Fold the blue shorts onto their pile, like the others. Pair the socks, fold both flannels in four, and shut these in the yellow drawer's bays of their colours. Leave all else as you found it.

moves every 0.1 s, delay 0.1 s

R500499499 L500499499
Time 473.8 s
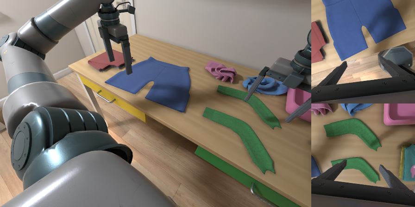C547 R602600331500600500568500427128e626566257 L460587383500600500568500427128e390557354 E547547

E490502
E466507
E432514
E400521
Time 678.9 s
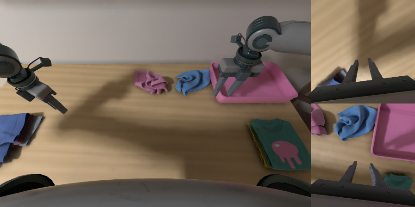C557 R572622338500600500600500500050e646546299 L399631328502600502588500453039e338559269 E500557

L539493538502503499500
L539494538503503499500e524504550
L538494538503503499500
L539495537503503499500
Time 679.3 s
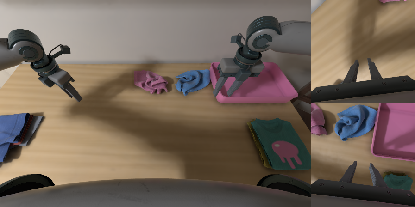C557 R572622338500600500600500500050e646546298 L415629344503600505587500450035e346561287 E500557

L539496537
L539497537502503499500
L538499537503503499500
L538500538503503499500
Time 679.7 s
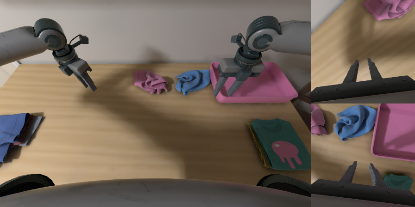C557 R571622338500600500600500500050e646546298 L427628356504600506585500447035e357562302 E500557

L538501538503503499500
L539502538503503498500e535503535
L539504537503503498500
L539507537504503498500
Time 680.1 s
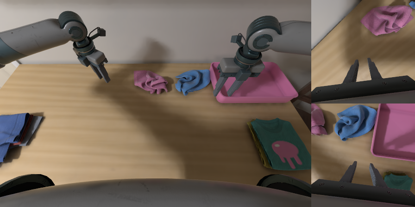C557 R571622338500600500600500500050e646546298 L440629369506599509583500444035e369564315 E500557

L539508538504503498500
L539509538504503498500
L540509539
L540510538503503498500
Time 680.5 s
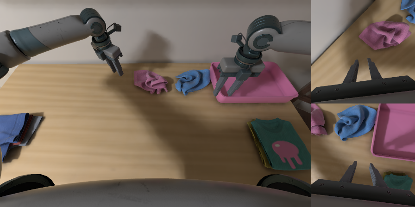C557 R571622338500600500600500500050e646546298 L456632385509599512581500441035e383566325 E500557

L537511534503503498500
L532511529
L524509522503501499500
L517507516503501499500
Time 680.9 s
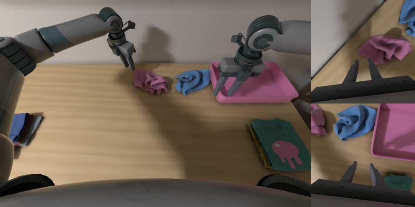C557 R571622338500600500600500500050e646546298 L467636395511599513579500439035e396569331 E500557

L509504509
L503501504
hold
hold
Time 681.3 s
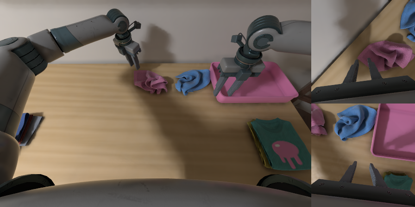C557 R571622338500600500600500500050e646546298 L471637399512598515579500438035e398570332 E500557

hold
hold
hold
L498499499
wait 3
